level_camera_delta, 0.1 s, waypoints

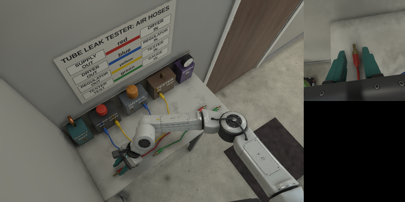R -147 986 167, -51 76 -39, -61 0 79, 34. Camera 1041, -1 90 45, 100 1 0

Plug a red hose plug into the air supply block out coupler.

R500505499500501500500
